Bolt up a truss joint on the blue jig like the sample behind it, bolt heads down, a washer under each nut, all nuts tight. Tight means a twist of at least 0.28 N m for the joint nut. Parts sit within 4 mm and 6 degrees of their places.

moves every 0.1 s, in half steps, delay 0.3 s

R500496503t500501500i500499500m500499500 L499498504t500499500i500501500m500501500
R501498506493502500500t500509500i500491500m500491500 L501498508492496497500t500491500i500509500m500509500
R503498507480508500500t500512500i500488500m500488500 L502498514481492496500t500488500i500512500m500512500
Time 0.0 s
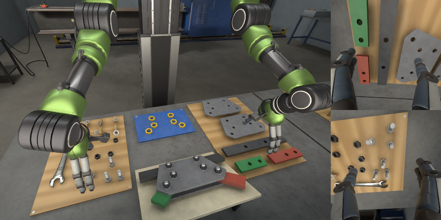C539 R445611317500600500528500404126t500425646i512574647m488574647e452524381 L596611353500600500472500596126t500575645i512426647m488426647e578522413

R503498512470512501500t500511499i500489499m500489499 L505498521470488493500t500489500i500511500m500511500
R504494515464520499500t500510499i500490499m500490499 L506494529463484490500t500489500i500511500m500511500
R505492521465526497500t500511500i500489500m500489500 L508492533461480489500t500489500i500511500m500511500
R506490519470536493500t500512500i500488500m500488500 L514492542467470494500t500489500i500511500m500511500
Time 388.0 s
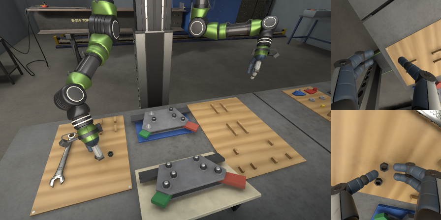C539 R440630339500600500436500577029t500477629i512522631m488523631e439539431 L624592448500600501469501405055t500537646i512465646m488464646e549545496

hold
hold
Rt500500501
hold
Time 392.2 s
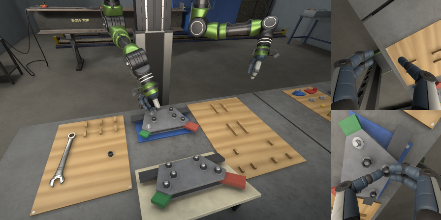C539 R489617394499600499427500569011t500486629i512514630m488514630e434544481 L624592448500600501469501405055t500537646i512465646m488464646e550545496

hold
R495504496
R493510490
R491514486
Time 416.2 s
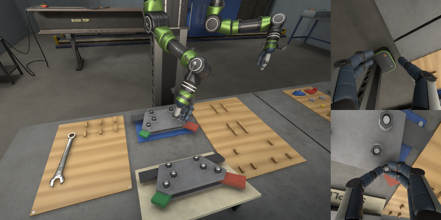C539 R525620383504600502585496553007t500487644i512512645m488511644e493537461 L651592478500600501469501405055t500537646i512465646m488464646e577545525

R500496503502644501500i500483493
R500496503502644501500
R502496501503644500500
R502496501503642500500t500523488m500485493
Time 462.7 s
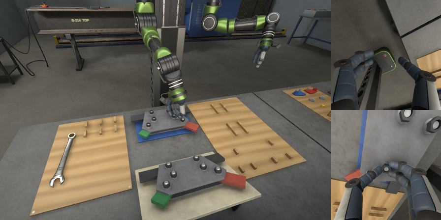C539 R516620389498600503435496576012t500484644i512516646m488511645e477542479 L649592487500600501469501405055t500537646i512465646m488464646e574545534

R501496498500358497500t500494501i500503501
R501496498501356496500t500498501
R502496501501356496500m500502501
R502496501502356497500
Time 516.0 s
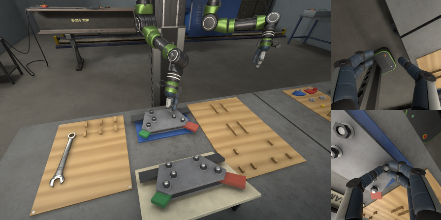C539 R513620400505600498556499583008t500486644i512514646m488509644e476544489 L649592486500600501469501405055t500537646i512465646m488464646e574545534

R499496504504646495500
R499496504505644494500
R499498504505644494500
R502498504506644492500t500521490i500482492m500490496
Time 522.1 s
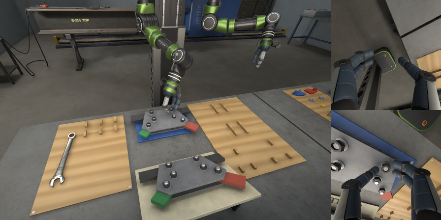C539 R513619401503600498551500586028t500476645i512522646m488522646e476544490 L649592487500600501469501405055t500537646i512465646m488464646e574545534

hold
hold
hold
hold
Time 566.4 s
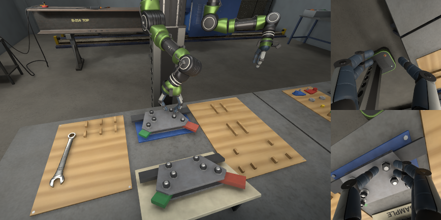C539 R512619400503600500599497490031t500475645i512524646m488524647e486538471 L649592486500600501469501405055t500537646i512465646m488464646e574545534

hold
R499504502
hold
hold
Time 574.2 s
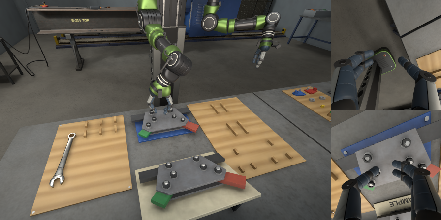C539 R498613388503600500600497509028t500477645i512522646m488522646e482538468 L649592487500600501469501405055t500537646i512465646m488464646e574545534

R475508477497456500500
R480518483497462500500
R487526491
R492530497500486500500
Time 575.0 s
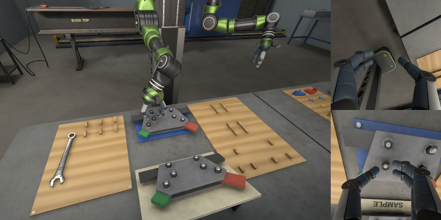C539 R492618382502600501587497549028t500477645i512522646m488522646e480538468 L649592487500600501469501405055t500537646i512465646m488464646e574545534

hold
R498500503498506499500t500503500i500497500m500496500
R498500503498512499500t500504500i500496500
R498500503500516500500t500504500m500496500
R499500502500524500500t500504500i500496500m500496500
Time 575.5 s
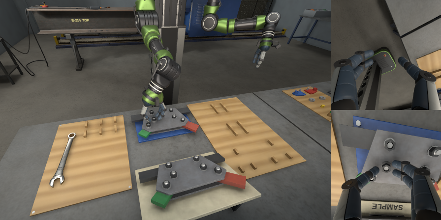C539 R492619382502600501587497549028t500477645i512522646m488522646e480538468 L649592487500600501469501405055t500537646i512465646m488464646e574545534

R499500502500556500500t500504500i500496500m500496500
R499500502500592500500t500504500i500496500m500496500
R499500502500620500500t500505498i500497499m500496499
R499498502500634500500t500519491i500486494m500486494
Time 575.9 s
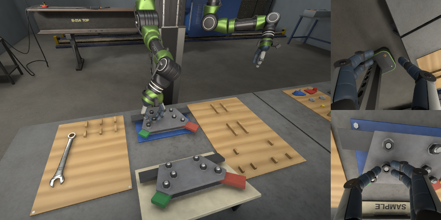C539 R492619382503600501592497540018t500482645i512517646m488517646e480537466 L649592487500600501469501405055t500537646i512465646m488464646e574545534

R499498502502638501500t500531481i500476488m500477488
R500498503502640501500t500531481i500476488m500479489
R502496504503642500500i500476488m500482491
R504494505503642500500t500529483i500472486m500493497
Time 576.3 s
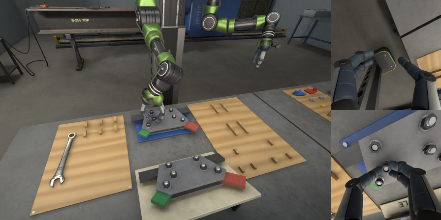C539 R492620382503600498598496478009t500485644i512514645m488510644e483531454 L649592486500600501469501405055t500537646i512465646m488464646e574545534

R505494504503642500500t500527485i500473487m500496498
R504494501503642500500t500525486i500474488m500496499
R506494499501642498500t500524487i500475488m500497499
R504494498501642498500t500523488m500499499
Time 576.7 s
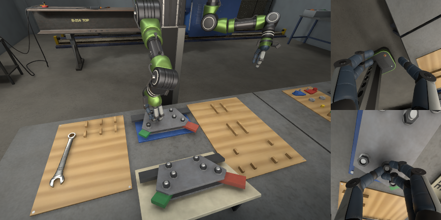C539 R491620382502600497563496422000t500488642i512515645m488496638e483525445 L648592487500600501469501405055t500537646i512465646m488464646e574545534

R504496498498642499500t500521490i500477490m500500499
R504496495498642499500t500520490i500478490m500501500
R504496495498642499500t500519491i500479491m500501501
R502496494498644496500t500518491i500480491m500501501
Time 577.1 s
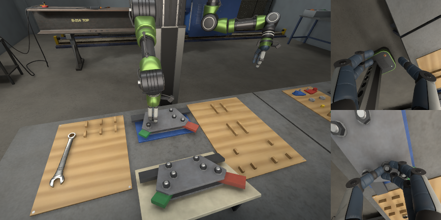C539 R492620383498600497490497400000t500488643i512515646m488495638e478523442 L648592487500600501469501405055t500537646i512465646m488464646e574545534

R502496494498644496500t500518492
R500496493497644498500t500517493i500480492m500502501
R499496492497644498500i500481492
R497496493497644498500t500516493
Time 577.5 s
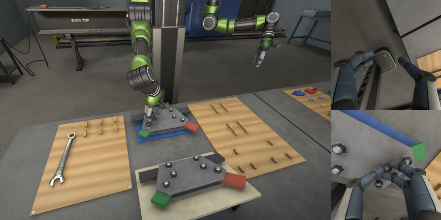C539 R492620383496600499424496435001t500488643i512515646m488496638e473530451 L649592487500600501469501405055t500537646i512465646m488464646e574545534

R497496493497644498500t500514494i500483493m500503502
R495496494496642499500t500513495m500504502
R494498495496638499500t500512495i500484494
R494498495493632500500t500511495i500486494m500505502
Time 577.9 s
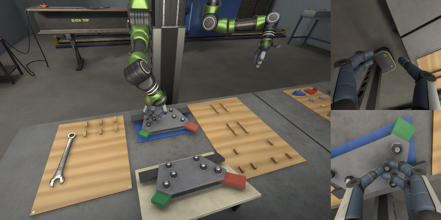C539 R493620383496600503400496507001t500487643i512515646m488496638e471538465 L649592487500600501469501405055t500537646i512465646m488464646e574545534

R495496496493600500500t500510496i500487495
R494496498493560500500
Ri500486495
Rt500512496i500484494m500502502
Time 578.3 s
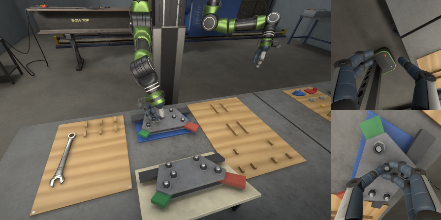C539 R493620382498600505433495574002t500487644i512515646m488497638e472541475 L649593487500600501469501405055t500537646i512465646m488464646e574545534

hold
R493498500
Rt500509497i500488496
R493496500t500504498i500495498m500501500
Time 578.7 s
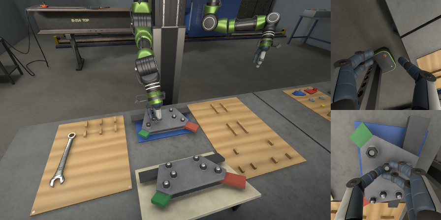C539 R493620382500600504454497589002t500487644i512515646m488497639e472542478 L649592487500600501469501405055t500537646i512465646m488464646e574545534

R493494500499494502500t500499500i500501500
R492494501499464502500t500498500i500502500m500502500
R493494500499426502500t500497500i500503500m500504501
R494496501500392500500t500497500i500504500m500506502
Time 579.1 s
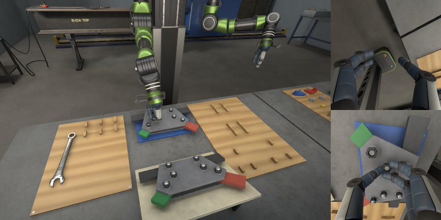C539 R493620382500600503455497589003t500486645i512516647m488497639e472542479 L649592487500600501469501405055t500537646i512465646m488464646e574545534

R496498499498372499500t500493500i500505500m500519506
R495498496497360498500t500493500i500503500m500527508
R495498496497356498500t500496500m500532509
R495500496498354496500m500531508
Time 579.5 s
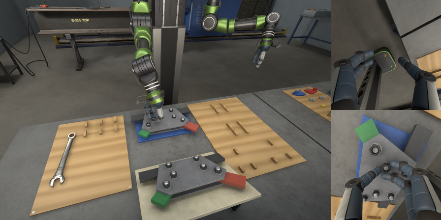C539 R493619382498600504431495572008t500483645i512519647m488496637e471542476 L649592487500600501469501405055t500537646i512465646m488464646e574545534

R498498499501354496500m500511503
R502496501501356496500m500497500
R503494502500356497500m500491500
R503496502501356498500
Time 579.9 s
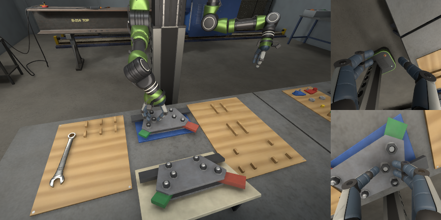C539 R492619382495600501400495504030t500477645i512522647m488527647e471538465 L649592487500600501469501405055t500537646i512465646m488464646e574545534

R503496500501356498500
R500498500503354500500i500504501
R499498502503354500500m500499499
R498496503503356500500i500501500
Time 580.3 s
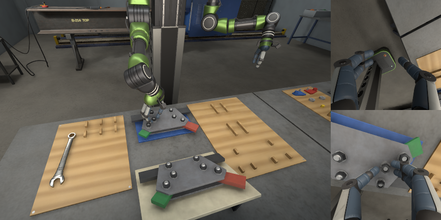C539 R492619382497600497426496433027t500477645i512519646m488524647e473531452 L648592487500600501469501405055t500537646i512465646m488464646e574545534

R498498503502356501500m500504501
R499498504502356501500m500506502
R499498502502356501500m500505501
R498496503500356503500m500501500
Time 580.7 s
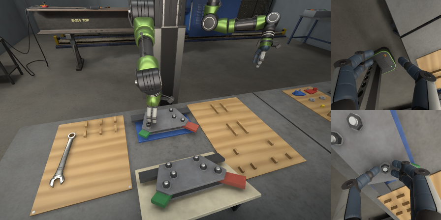C539 R492619382500600496496496400026t500477645i512522647m488517645e478523443 L649592486500600501469501405055t500537646i512465646m488464646e574545534

R496498505500356503500
R498496503500356503500
R498496503499356502500
R498498503499356502500
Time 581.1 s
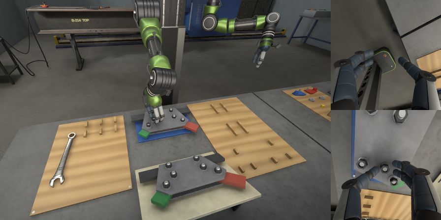C539 R492619382503600497568496426028t500477645i512522647m488523647e483525446 L649592487500600501469501405055t500537646i512465646m488464646e574545534

R498498503499356502500
R498498503498356503500
R498498503496356502500
R497498500496376502500
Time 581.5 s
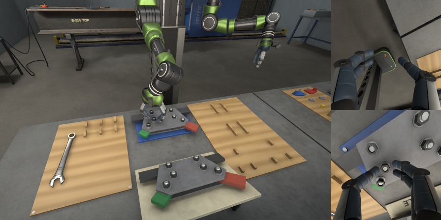C539 R492619382504600500600496496028t500477645i512522647m488523647e482533459 L649592487500600501469501405055t500537646i512465646m488464646e574545534

R497500500497406500500
R498500499497440500500
hold
R497500500498486499500
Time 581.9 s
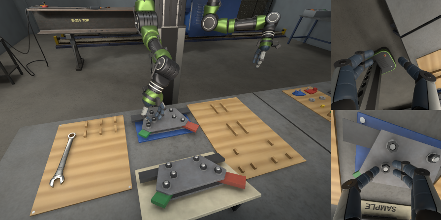C539 R492619382503600503575496566028t500477645i512522647m488523647e478540472 L649592487500600501469501405055t500537646i512465646m488464646e574545534

R499500502t500499501
hold
Rt500498501
Rt500499501i500499500m500499500
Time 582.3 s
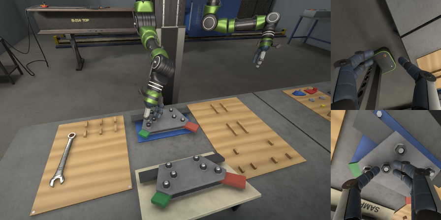C539 R492619382502600502555497584027t500478645i512522647m488523647e476541475 L649592487500600501469501405055t500537646i512465646m488464646e574545534

R500500500500490500500t500505500i500495500m500495500
R500498500500476500500m500495500
R500498500500476500500t500506500i500495500m500495500
R500498500500488500500t500504500i500495500m500495500
R499500502500528500500t500506498i500495499m500495499
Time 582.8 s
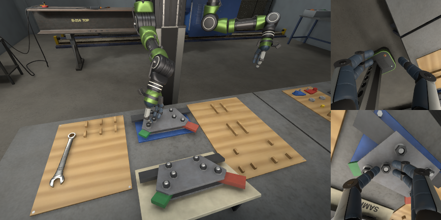C539 R492619382502600502554497584025t500479646i512521647m488521647e476541475 L649592487500600501469501405055t500537646i512465646m488464646e574545534

R498500503501576498500t500517492i500487495m500487495
R498500503500614500500t500518491i500487494m500488494
R498498503500636500500i500488495m500491496
R499498504499646502500t500518491i500486494m500491496
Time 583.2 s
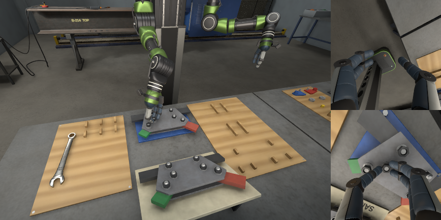C539 R492619381502600503552497585013t500485645i512515646m488514646e477541474 L649592487500600501469501405055t500537646i512465646m488464646e574545534

R499496504500650503500t500522489i500483493m500488495
R502496504500652503500t500523488i500481492m500487494
R502496504502652501500i500481491
R502496504502650501500
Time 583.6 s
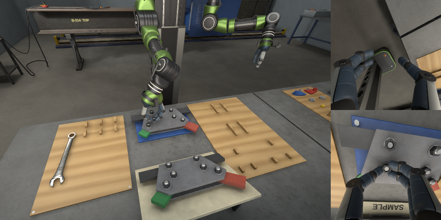C539 R492620381504600501592496539009t500486644i512514646m488511644e480538467 L648592486500600501469501405055t500537646i512465646m488464646e574545534

R503496502502650501500
R503496502503650502500i500482492m500489495
R504496501503650500500
R504496501503652500500
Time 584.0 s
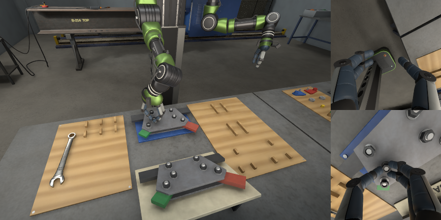C539 R492620382503600497587496451008t500486644i512514645m488509644e483528449 L648592487500600501469501405055t500537646i512465646m488464646e574545534

R504496501501652498500
R504496498501652498500
R504496498501650498500
R505496496500650497500
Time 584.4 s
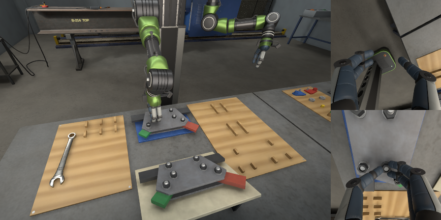C539 R492620382500600496533496406008t500486644i512514645m488509644e481522442 L648592487500600501469501405055t500537646i512465646m488464646e574545534

R504496495500652497500
R504496495498652496500
R502496494498652496500
R500496493498652496500
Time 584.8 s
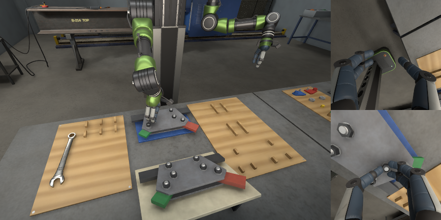C539 R492620382497600497454496411008t500486644i512514645m488509644e476526445 L649592487500600501469501405055t500537646i512465646m488464646e574545534

R499496494498652496500
R499496494497652498500
R498498496497652498500
R496498495497648498500
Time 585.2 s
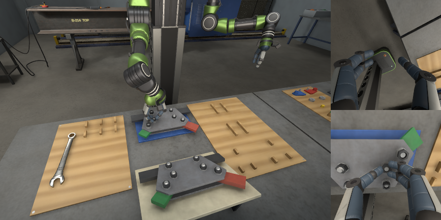C539 R493620382495600501402496483008t500486644i512514645m488509644e471536462 L649592487500600501469501405055t500537646i512465646m488464646e574545534

R495496496496642499500
R496496495494620498500i500481491
R495496496494582498500
R497496498
